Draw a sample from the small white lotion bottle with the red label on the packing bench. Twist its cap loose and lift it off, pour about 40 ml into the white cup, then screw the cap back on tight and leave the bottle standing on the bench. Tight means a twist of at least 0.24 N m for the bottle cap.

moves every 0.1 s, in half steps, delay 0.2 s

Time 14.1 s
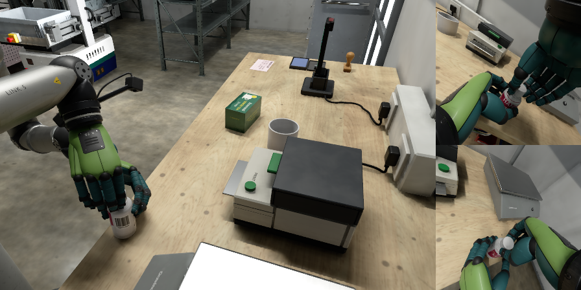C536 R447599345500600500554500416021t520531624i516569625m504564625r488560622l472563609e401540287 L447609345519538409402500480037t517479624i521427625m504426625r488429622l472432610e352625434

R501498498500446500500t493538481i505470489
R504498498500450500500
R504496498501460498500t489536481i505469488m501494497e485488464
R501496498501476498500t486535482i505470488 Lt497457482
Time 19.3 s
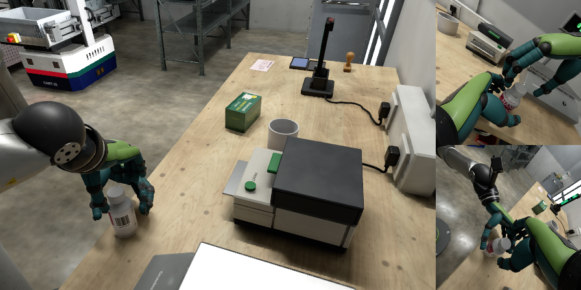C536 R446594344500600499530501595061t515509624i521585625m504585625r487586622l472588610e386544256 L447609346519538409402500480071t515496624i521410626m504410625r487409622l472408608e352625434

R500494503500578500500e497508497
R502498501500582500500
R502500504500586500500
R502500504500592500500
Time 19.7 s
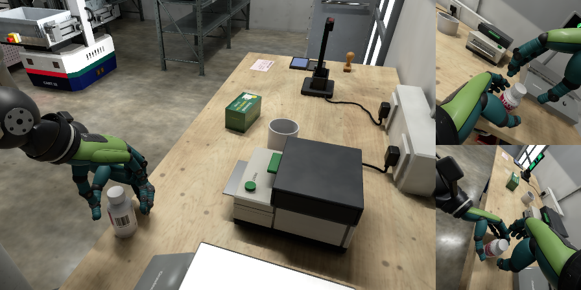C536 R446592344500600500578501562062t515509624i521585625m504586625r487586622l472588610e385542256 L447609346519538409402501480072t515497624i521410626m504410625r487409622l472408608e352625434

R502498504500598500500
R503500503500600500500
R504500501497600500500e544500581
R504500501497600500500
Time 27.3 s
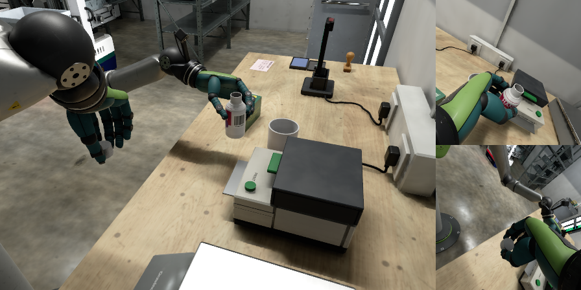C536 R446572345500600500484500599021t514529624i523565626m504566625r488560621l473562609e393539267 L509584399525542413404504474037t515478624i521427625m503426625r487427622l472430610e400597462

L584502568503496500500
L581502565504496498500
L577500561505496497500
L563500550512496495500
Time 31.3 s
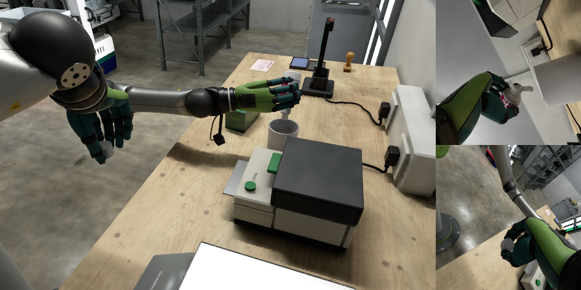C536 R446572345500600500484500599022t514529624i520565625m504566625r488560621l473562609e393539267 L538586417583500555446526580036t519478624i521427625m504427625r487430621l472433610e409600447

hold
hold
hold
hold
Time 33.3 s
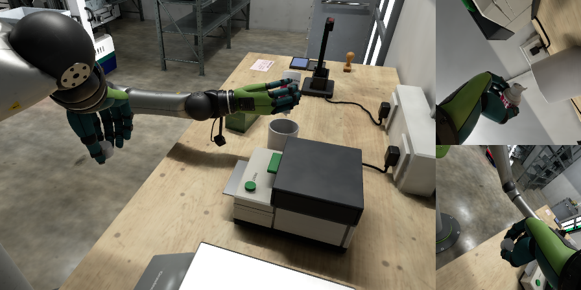C536 R446572345500600500484500599022t514529624i520565626m504566625r488560621l473562609e393539267 L538586417583497555447523581036t519478624i521427625m504427625r487430621l472433610e409600447

hold
hold
hold
hold
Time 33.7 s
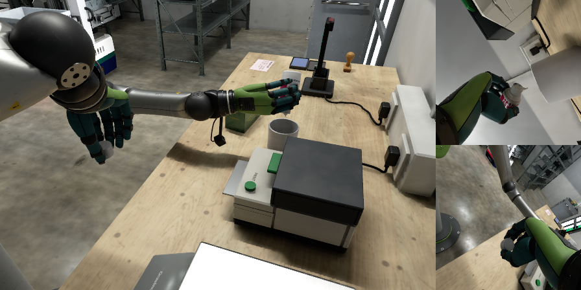C536 R446572345500600500484500599022t514529624i520565626m504566625r488560621l473562609e393539267 L538586417583497555447523581036t519478624i521427625m504427625r487430621l472433610e409600447

hold
hold
hold
L502500501499500502500
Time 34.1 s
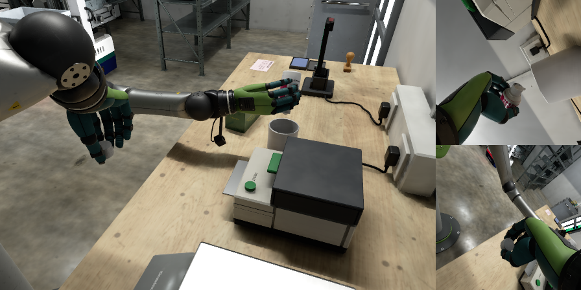C536 R446572345500600500484500599022t514529624i520565626m504566625r488560621l473562609e393539267 L538586417583497555447523581036t519478624i521427625m504427625r487430621l472433610e409600447

L502500504489500504500
L504502508478500508500
L505506512462500515500
L507508519445500522500
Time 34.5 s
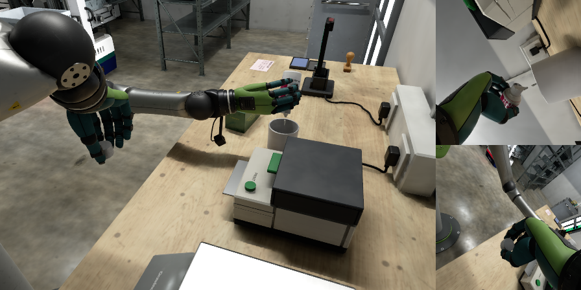C536 R446572345500600500484500599022t514529624i520565626m504566625r488560621l473562609e393539267 L538587417583502555446527580036t519478624i521427625m504427625r487430621l472433610e410600448

Rt505528489i500479492m500492497 L508510522435500524500e510476522
L508510522431500526500
L507514519427500528500
L506512518427500528500
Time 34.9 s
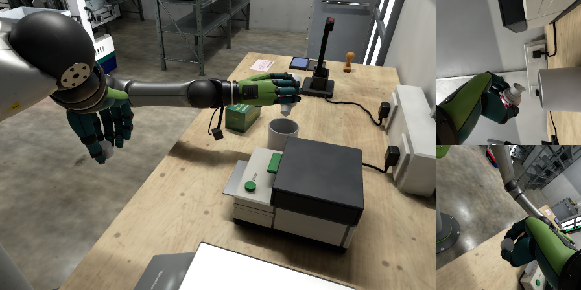C536 R446572345500600500484500599022t515529624i521565626m504566625r488560621l473562609e393539267 L540590421580537547440549563036t519478624i521427625m504427625r487430621l472433610e412595452

L506510515430500528500
L507506514430500528500
L505498509431500526500
L501490506433500525500
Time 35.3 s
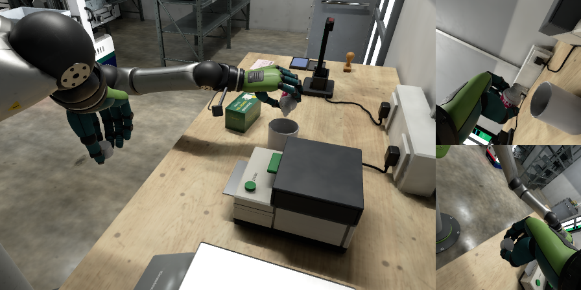C536 R446572345500600500484500599022t516529624i521565626m504565625r488560621l473562609e393539267 L541594424568571516428561532036t519478624i521427625m504427625r487430621l472433610e414589456

L499486504441500521500
L499482502449500520500
L500486500464500515500
L500490500477500509500
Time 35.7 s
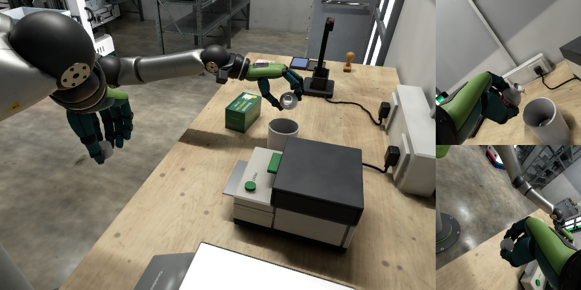C536 R446572345500600500484500599022t516529624i521565626m504565625r488560621l473562609e393539267 L541592424554581479417556503036t519478624i521428625m504427625r487430621l472433610e415585459

L500494500489500504500
hold
hold
hold
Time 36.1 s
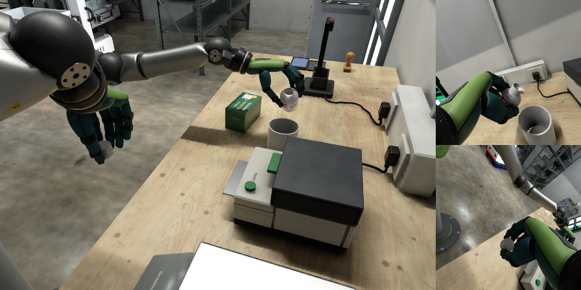C536 R446572345500600500484500599022t516529624i521565626m504565625r488560621l473562609e393539267 L541590424550580467414551495036t519478624i521428625m504427625r487430621l472433610e416584459

hold
hold
Rt503527490
hold
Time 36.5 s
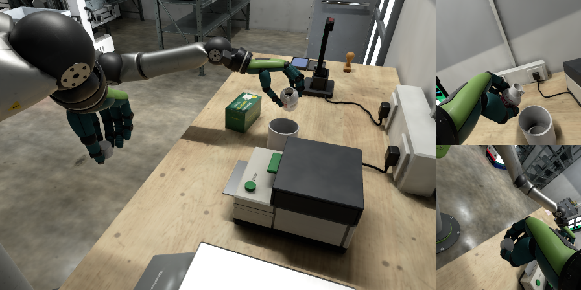C536 R446572345500600500484500599022t516529624i521565626m504565625r488560621l473562609e393539267 L541590424550580467414551495036t519478624i521428625m504427625r487430621l472433610e416584459

hold
hold
hold
hold
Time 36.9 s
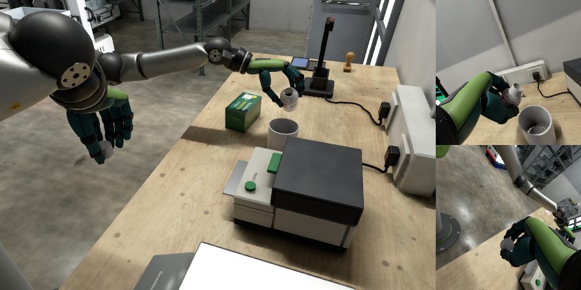C536 R446572345500600500484500599022t515529624i521565626m504565625r488560621l473562609e393539267 L541590424550580467414551495036t519478624i521428625m504427625r487430621l472433610e416584459

hold
hold
hold
hold
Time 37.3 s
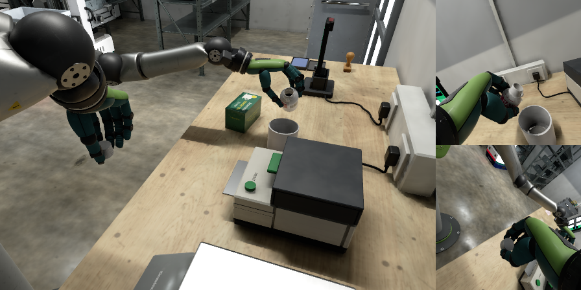C536 R446572345500600500484500599022t515529624i521565626m504565625r488560621l473562609e393539267 L541590424550580467414551495036t519478624i521428625m504427625r487430621l472433610e416584459

hold
hold
hold
hold
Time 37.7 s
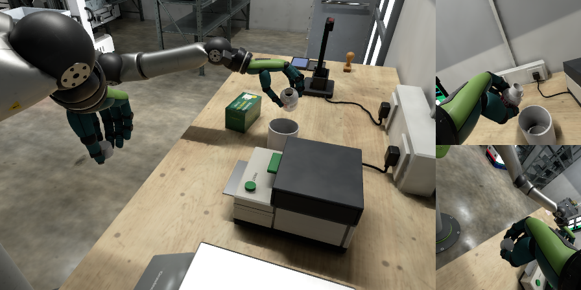C536 R446572345500600500484500599022t515529624i521565626m504565625r488560621l473562609e393539267 L541590424550580467414551495036t519478624i521428625m504427625r487430621l472433610e416584459

L500504497508500496500
L501510496522500492500
L501516496541500485500
L501518496555500478500
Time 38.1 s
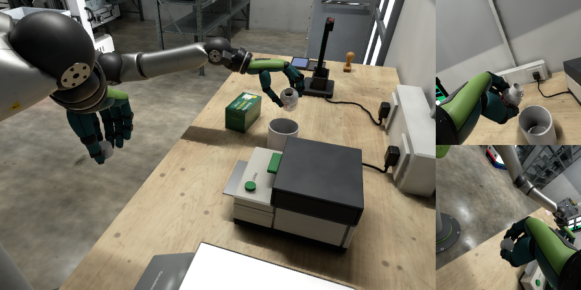C536 R446572345500600500484500599022t515529624i521565626m504565625r488560621l473562609e393539267 L541591424551581471415553498036t519478624i521428625m504427625r487430621l472433610e416585459

L499514494562500476500
L496506492565500476500
L496498489566500474500
L496494489566500474500
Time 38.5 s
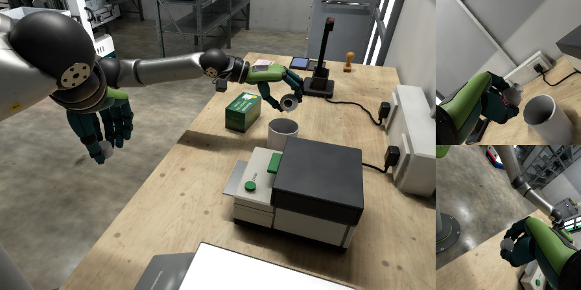C536 R446572345500600500484500599022t515529624i521565626m504565625r488560621l473562609e393539267 L541594424564577505424562522036t519478624i521428625m504427625r487430621l472433610e414589456

L494490485567500475500
L491486482567500475500
L491486480566500474500e492518485
L491486480566500474500
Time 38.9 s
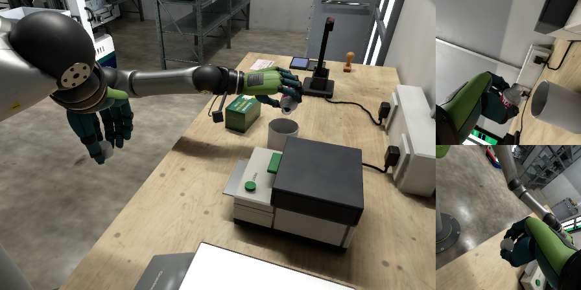C536 R446572345500600500484500599022t515529624i521565626m504565625r488560621l473562609e393539267 L541592422577552538436555553036t519478624i521427625m504427625r487430621l472433610e412594452

L493488481563500474500
L491492482558500478500
L493494486545500483500
L498494490530500489500
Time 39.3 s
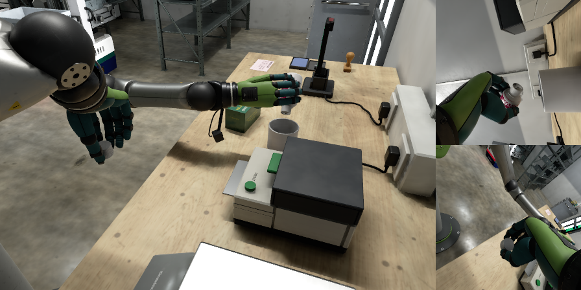C536 R446572345500600500484500599022t515529624i521565626m504565625r488560621l473562609e393539267 L539588418583513554445535576036t519478624i521427625m504427625r487431621l472433610e410599448

hold
L500500500504500498500
hold
L500500500
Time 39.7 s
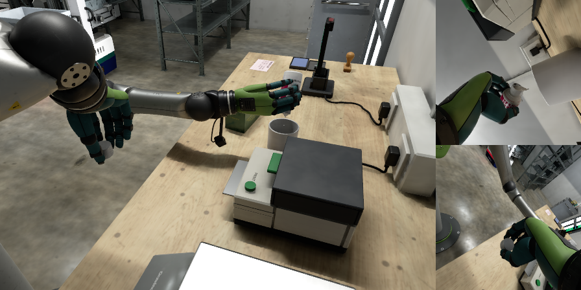C536 R446572345500600500484500599022t515529624i521565626m504565625r488560621l473562609e393539267 L538586416583497555447524581036t519478624i521427625m504427625r487431621l472433610e410600447

hold
hold
hold
hold
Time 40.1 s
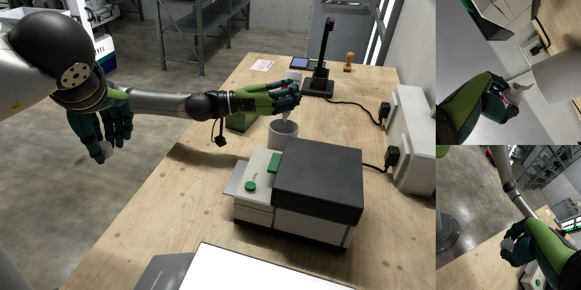C536 R446572345500600500484500599022t515529624i521565626m504565625r488560621l473562609e393539267 L538586416583497555447523581036t519478624i521427625m504427625r487431621l472433610e410600447

hold
hold
hold
hold
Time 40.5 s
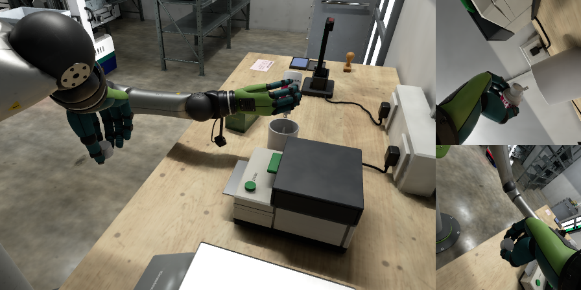C536 R446572345500600500484500599022t515529624i521565626m504565625r488560621l473562609e393539267 L538586416583497555447523581036t519478624i521427625m504427625r487431621l472433610e410600447

hold
hold
hold
hold
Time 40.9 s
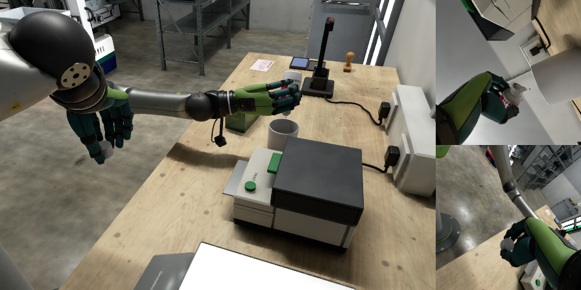C536 R446572345500600500484500599022t515529624i521565626m504565625r488560621l473562609e393539267 L538586416583497555447523581036t519478624i521427625m504427625r487431621l472433610e410600447

Rt502527490i499478491m501493498
hold
hold
hold
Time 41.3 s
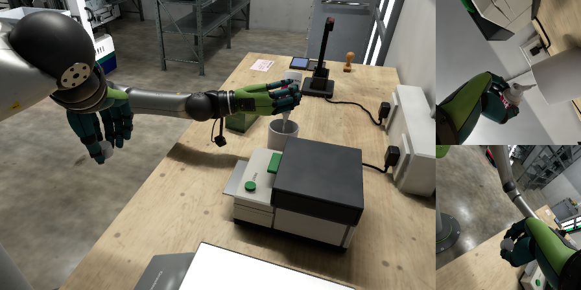C536 R446572345500600500484500599022t514529624i522565625m504566625r488560621l473562609e393539267 L538586416583497555447523581036t519478624i521427625m504427625r487431621l472433610e410600447

hold
Rt506528490i497479492m500491497
hold
hold
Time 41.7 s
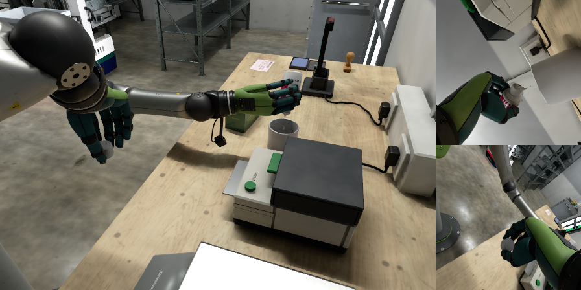C536 R446572345500600500484500599022t513529624i523564625m504566625r488560621l473562609e393539267 L538586416583497555447523581036t519478624i521427625m504427625r487431621l472433610e410600447

hold
hold
hold
hold
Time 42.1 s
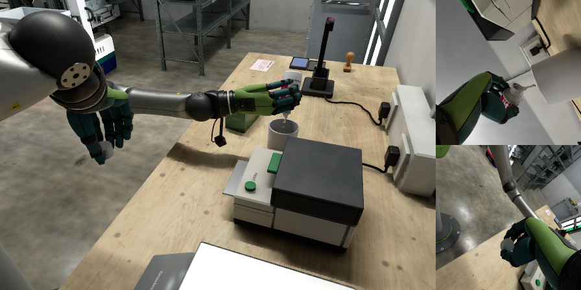C536 R446572345500600500484500599022t515528624i521565625m504565625r488560621l473562609e393539267 L538586416583497555447523581036t519478624i521427625m504427625r487431621l472433610e410600447

hold
hold
hold
hold
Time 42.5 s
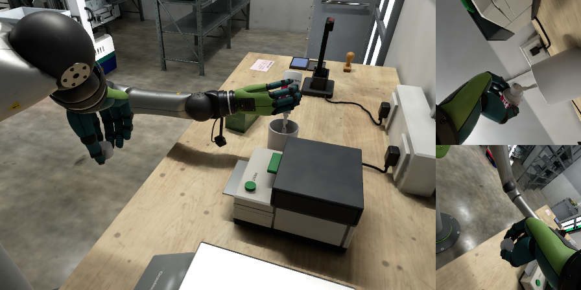C536 R446572345500600500484500599022t515528624i521565625m504565625r488560621l473562609e393539267 L538586416583497555447523581036t519478624i521427625m504427625r487431621l472433610e410600447

hold
hold
hold
hold
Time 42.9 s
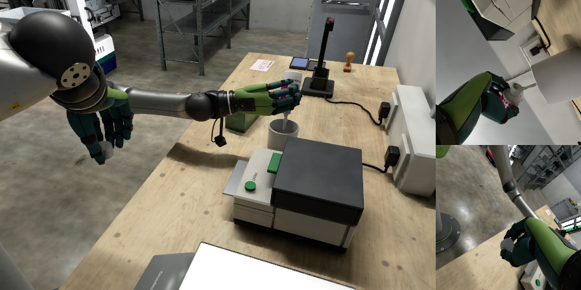C536 R446572345500600500484500599022t515528624i521565625m504565625r488560621l473562609e393539267 L538586416583497555447523581036t519478624i521427625m504427625r487431621l472433610e410600447

hold
hold
hold
hold
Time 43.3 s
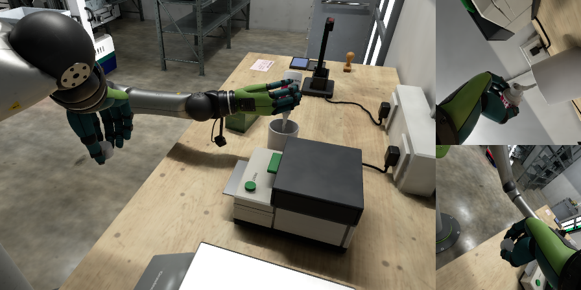C536 R446572345500600500484500599022t515528624i521565625m504565625r488560621l473562609e393539267 L538586416583497555447523581036t519478624i521427625m504427625r487431621l472433610e410600447

hold
hold
hold
hold
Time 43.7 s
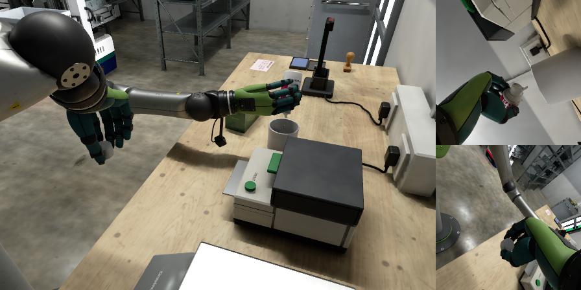C536 R446572345500600500484500599022t515528624i521565625m504565625r488560621l473562609e393539267 L538586416583497555447523581036t519478624i521427625m504427625r487431621l472433610e410600447

hold
hold
hold
hold
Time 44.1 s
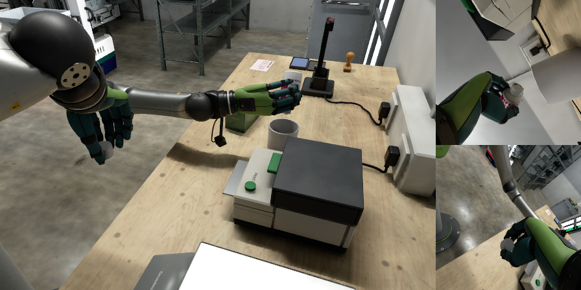C536 R446572345500600500484500599022t515528624i521565625m504565625r488560621l473562609e393539267 L538586416583497555447523581036t519478624i521427625m504427625r487431621l472433610e410600447

hold
hold
hold
hold
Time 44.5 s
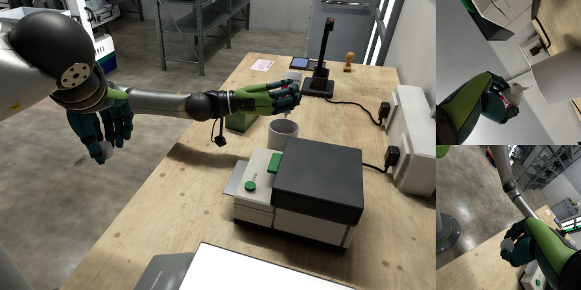C536 R446572345500600500484500599022t515528624i521565625m504565625r488560621l473562609e393539267 L538586416583497555447523581036t519478624i521427625m504427625r487431621l472433610e410600447

hold
hold
hold
hold
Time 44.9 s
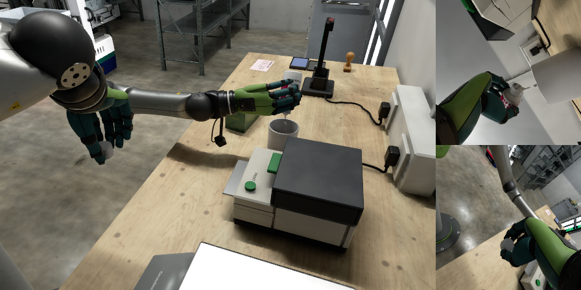C536 R446572345500600500484500599022t515528624i521565625m504565625r488560621l473562609e393539267 L538586416583497555447523581036t519478624i521427625m504427625r487431621l472433610e410600447

hold
hold
hold
hold
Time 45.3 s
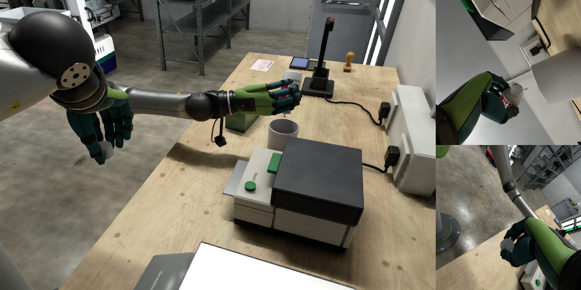C536 R446572345500600500484500599022t515528624i521565625m504565625r488560621l473562609e393539267 L538586416583497555447523581036t519478624i521427625m504427625r487431621l472433610e410600447

hold
hold
hold
hold
